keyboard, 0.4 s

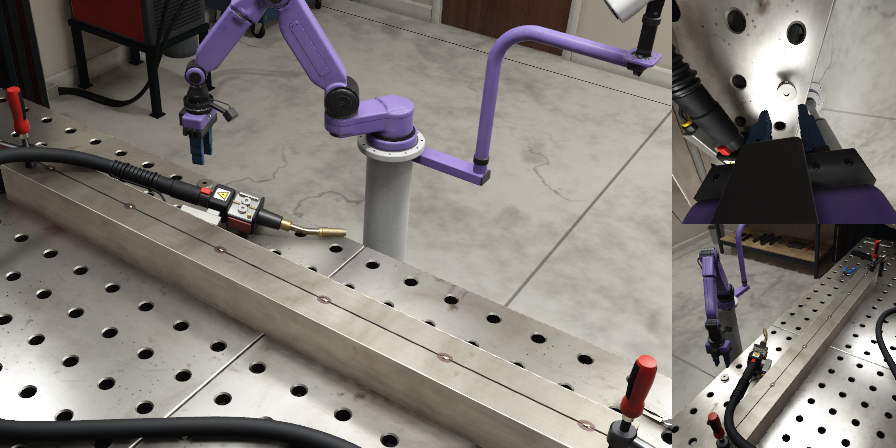R -302 1078 1802, -1 100 0, 27 0 96, 39. Camera 1186, 1 58 82, 100 -2 0

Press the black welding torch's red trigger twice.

> d11 r35 s66 i6 j3 x39
